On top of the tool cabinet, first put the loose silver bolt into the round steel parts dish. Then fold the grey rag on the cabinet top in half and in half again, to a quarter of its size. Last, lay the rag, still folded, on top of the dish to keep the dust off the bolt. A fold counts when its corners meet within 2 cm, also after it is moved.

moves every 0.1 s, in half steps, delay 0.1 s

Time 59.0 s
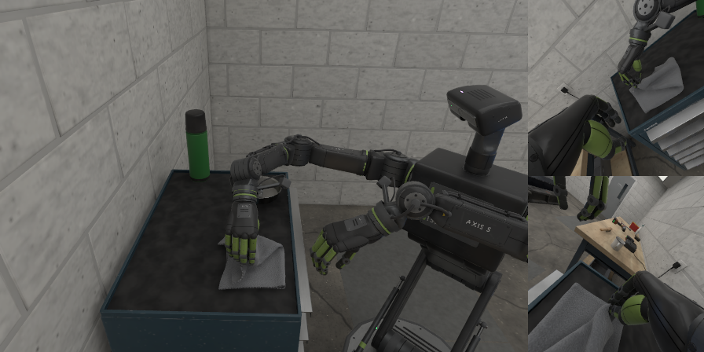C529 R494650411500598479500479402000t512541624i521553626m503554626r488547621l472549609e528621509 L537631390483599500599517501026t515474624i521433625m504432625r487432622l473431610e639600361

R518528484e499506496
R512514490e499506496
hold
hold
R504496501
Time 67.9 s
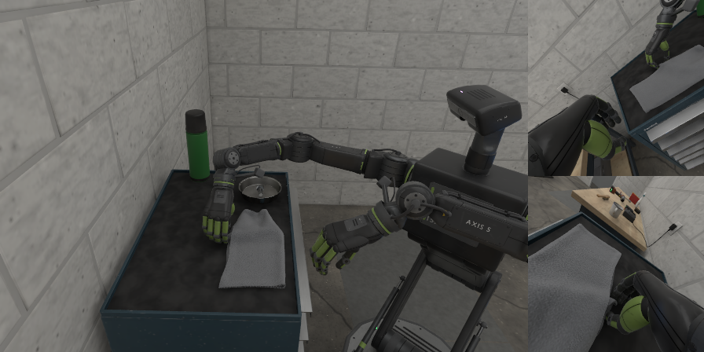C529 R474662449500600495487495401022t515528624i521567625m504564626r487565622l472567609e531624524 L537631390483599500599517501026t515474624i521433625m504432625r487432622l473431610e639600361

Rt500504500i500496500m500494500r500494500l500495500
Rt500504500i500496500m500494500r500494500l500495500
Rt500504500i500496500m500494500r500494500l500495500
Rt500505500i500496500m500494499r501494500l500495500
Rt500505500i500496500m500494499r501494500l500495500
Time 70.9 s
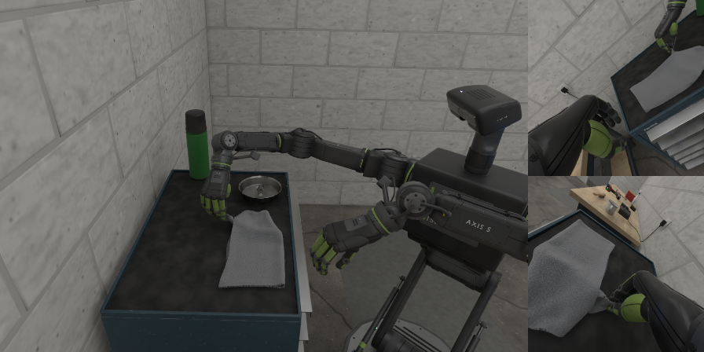C529 R469656467499600495484495401000t517544625i523555627m506543623r488546622l472549609e534624531 L537631390483599500599517501026t515474624i521433625m504432625r487432622l473431610e639600361

R507498523
hold
hold
hold
R506498513
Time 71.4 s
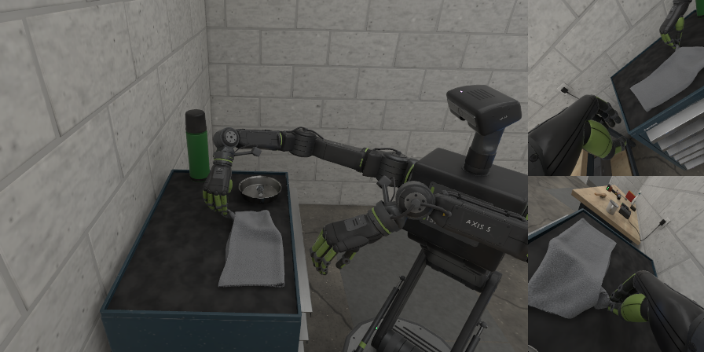C529 R470656472499600495484495401000t517544625i523555627m506543623r488546622l472549609e535625534 L537631390483599500599517501026t515474624i521433625m504432625r487432622l473431610e639600360

R510500526
R513502532
R512504528
R513506525
R515506525
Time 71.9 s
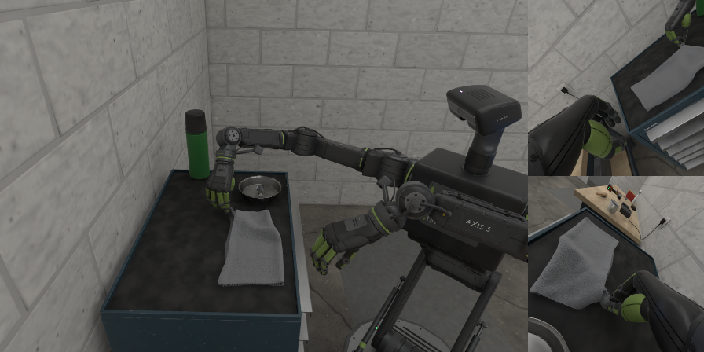C529 R471657478499600495484495401000t517544625i523555627m506543623r488546622l472549609e538626538 L537631390483599500599517501026t515474624i521433625m504432625r487432622l473431610e639600361

R515508525
R515510523
R512506513
hold
hold
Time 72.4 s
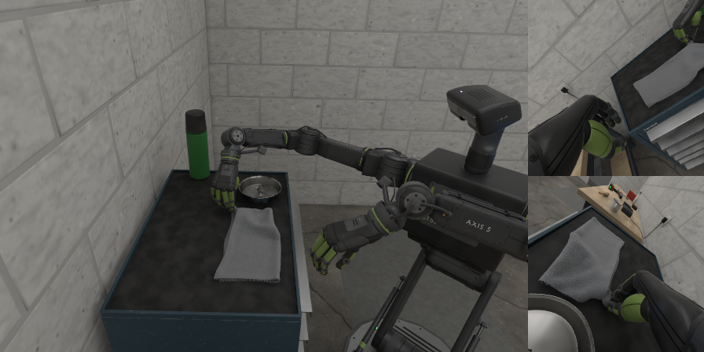C529 R474660484499600495484495401000t517544625i523555627m506543623r488546622l472549609e541627544 L537631390483599500599517501026t515474624i521433625m504432625r487432622l473431610e639600360

hold
R508458483494514502500
R514422469487528504500
R518406462483532507500
R520408461483532507500
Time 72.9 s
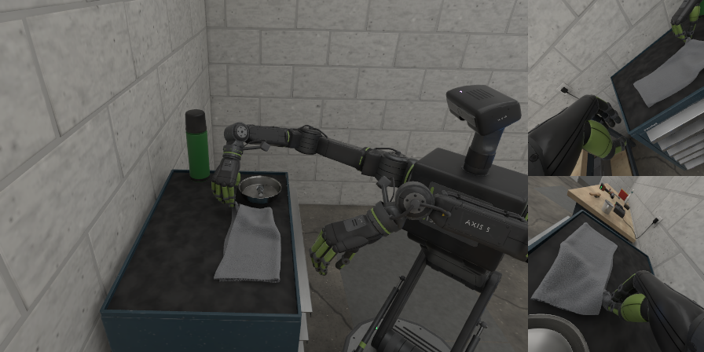C529 R475652480497600491474490404000t517544625i523556627m506543623r488546622l472549609e542627545 L537631390483599500599517501026t515474624i521433625m504432625r487432622l473431610e639600360

R520408461482532509500
R521412463482532511500t503535481
R524412462482532511500
R524412462482530511500i496476489
R524412460482530511500
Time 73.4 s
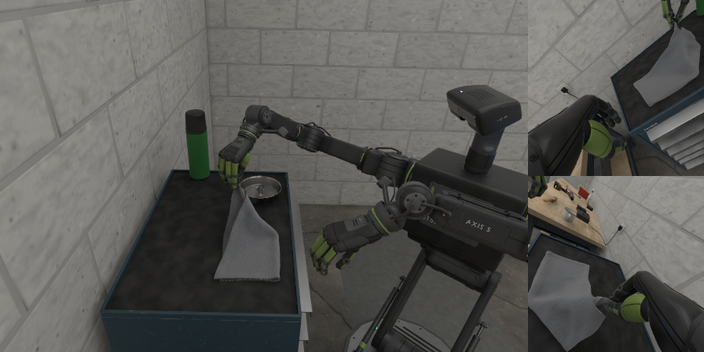C529 R480628470484596477449472418000t517545625i523556627m506543623r488546622l472549609e544626548 L537631390483599500599517501026t515474624i521433625m504432625r487432622l473431610e639600361

R524410460483532513500e494480487
R524410462483532513500e491472484
R525408464485530515500
R525408464488528516500
R523406464488528518500
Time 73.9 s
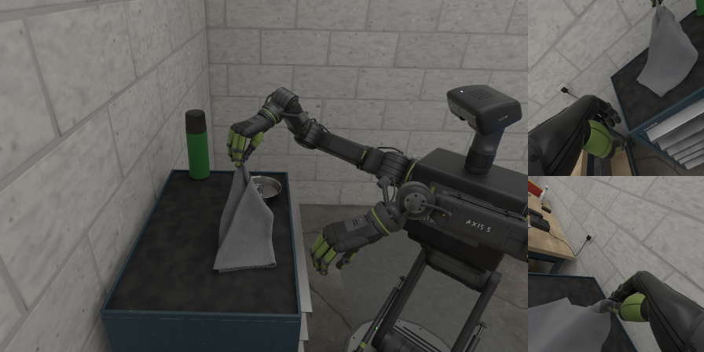C529 R485604459465589470434454441000t517545624i523556627m506543623r488546622l472549609e541620543 L537631390483599500599517501026t515474624i521433625m504432625r487432622l473431610e639600361

R523408464490530517500
R523408464490530515500
R525406464490528515500
R524406466490528517500e493440440
R522408469492526517500e501436439
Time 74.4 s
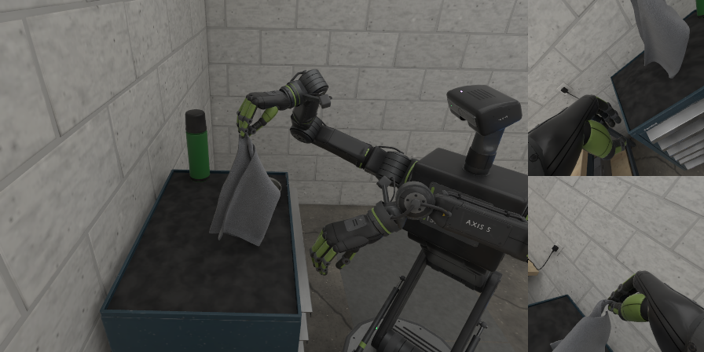C529 R490579450445579474429439465000t517545624i523556627m506543623r488546622l472549609e537607529 L537631390483599500599517501026t515474624i521433625m504432625r487432622l473431610e639600361

R523406471494524516500e507434438
R522410475496522514500
R519418480497520511500
R516430483498516509500
R513444488498512509500
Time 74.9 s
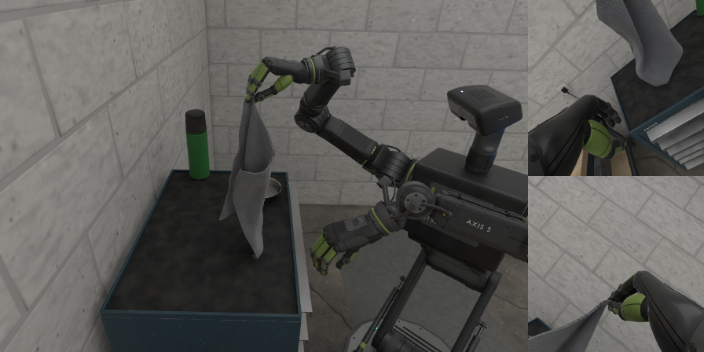C529 R494556443430570483432428483000t517546624i523556627m506543623r488546622l472549609e539590513 L537631390483599500599517501026t515474624i521433625m504432625r487432622l473431610e639600361

R509466493
R506486498
R504496501500502500500
hold
R504498499
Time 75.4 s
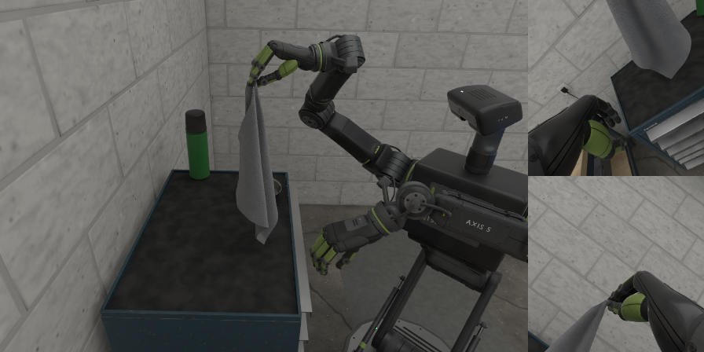C529 R495548442427567487434426488000t517546624i523556627m506543623r488546622l472549609e541585507 L537631390483599500599517501026t515474624i521433625m504432625r487432622l473431610e639600361

hold
hold
hold
hold
hold
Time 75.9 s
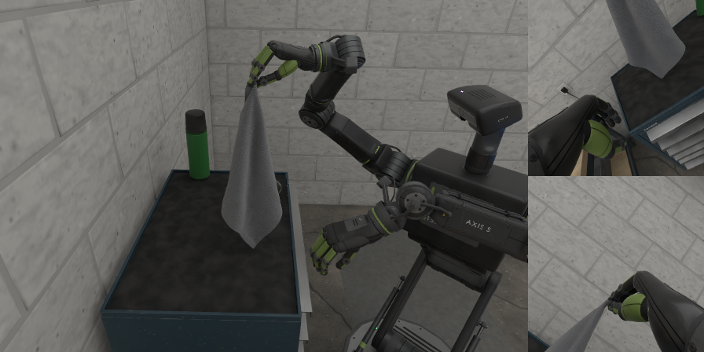C529 R495548441427567487434426488000t517546624i523556627m506543623r488546622l472549609e541585507 L537631390483599500599517501026t515474624i521433625m504432625r487432622l473431610e639600361

hold
hold
hold
hold
hold
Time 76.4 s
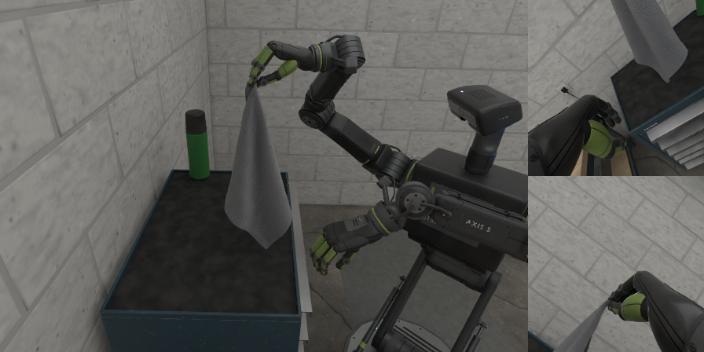C529 R495548442427567487434426488000t517546624i523556627m506543623r488546622l472549609e541585507 L537631390483599500599517501026t515474624i521433625m504432625r487432622l473431610e639600361

hold
hold
hold
hold
hold
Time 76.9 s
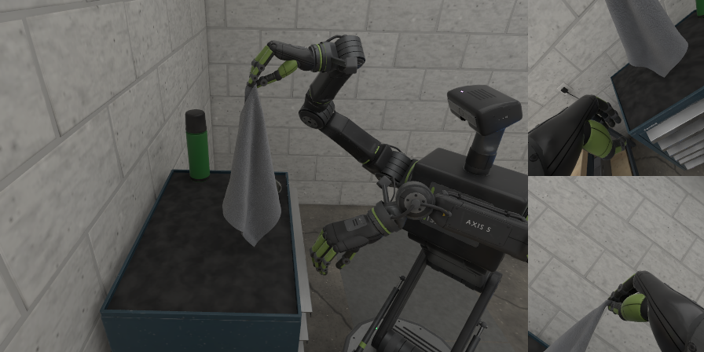C529 R495548442427567487434426488000t517546624i523556627m506543623r488546622l472549609e541585507 L537631390483599500599517501026t515474624i521433625m504432625r487432622l473431610e639600361

hold
hold
hold
hold
hold
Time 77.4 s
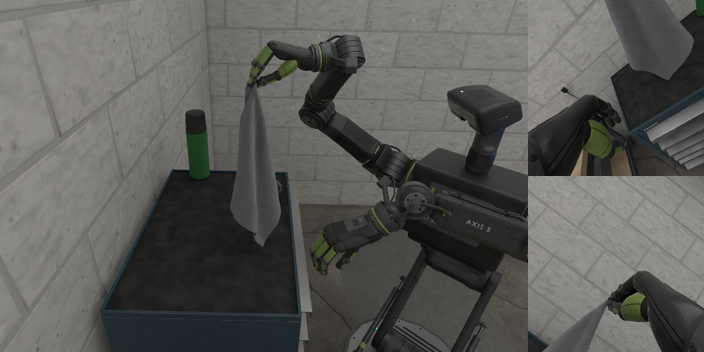C529 R495548442427567487434426488000t517546624i523556627m506543623r488546622l472549609e541585507 L537631390483599500599517501026t515474624i521433625m504432625r487432622l473431610e639600361

hold
hold
hold
hold
hold
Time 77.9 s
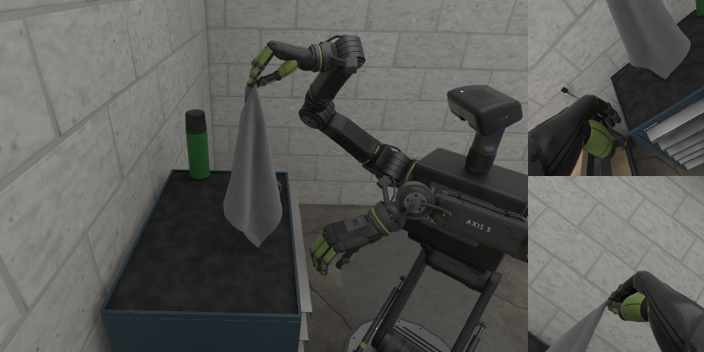C529 R495548442427567487434426488000t517546624i523556627m506543623r488546622l472549609e541585507 L537631390483599500599517501026t515474624i521433625m504432625r487432622l473431610e639600361

hold
hold
hold
hold
hold
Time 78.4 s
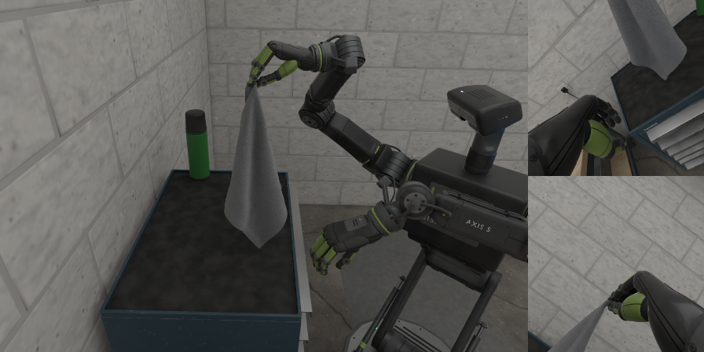C529 R495548442427567487434426488000t517546624i523556627m506543623r488546622l472549609e541585507 L537631390483599500599517501026t515474624i521433625m504432625r487432622l473431610e639600361

hold
hold
hold
hold
hold
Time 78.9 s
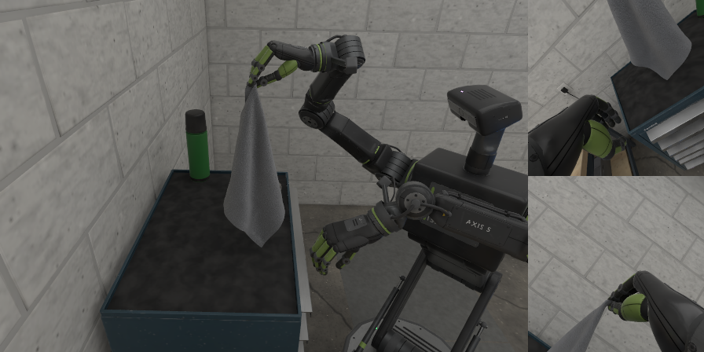C529 R495548442427567487434426488000t517546624i523556627m506543623r488546622l472549609e541585507 L537631390483599500599517501026t515474624i521433625m504432625r487432622l473431610e639600361

hold
hold
hold
hold
hold
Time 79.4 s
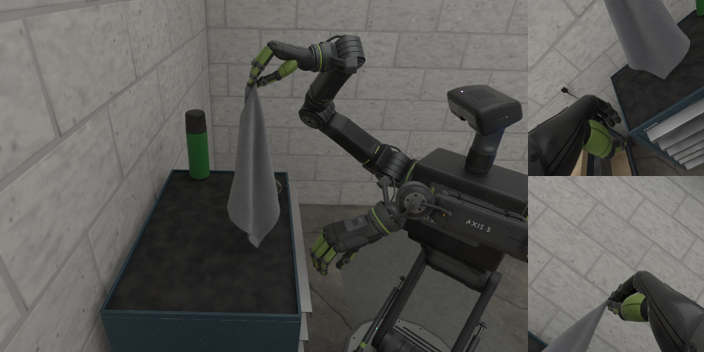C529 R495548442427567487434426488000t517546624i523556627m506543623r488546622l472549609e541585507 L537631390483599500599517501026t515474624i521433625m504432625r487432622l473431610e639600361

hold
hold
hold
hold
hold
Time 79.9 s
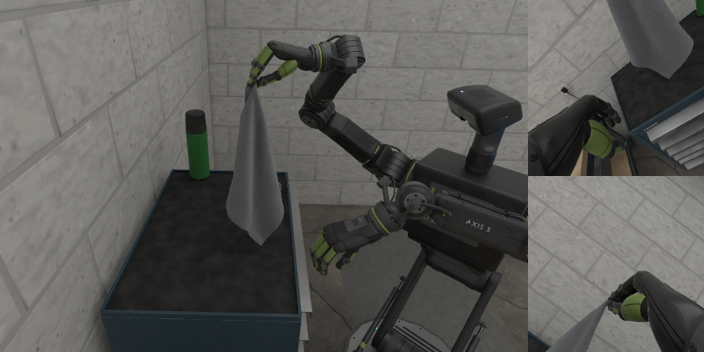C529 R495548442427567487434426488000t517546624i523556627m506543623r488546622l472549609e541585507 L537631390483599500599517501026t515474624i521433625m504432625r487432622l473431610e639600361

hold
hold
hold
hold
hold
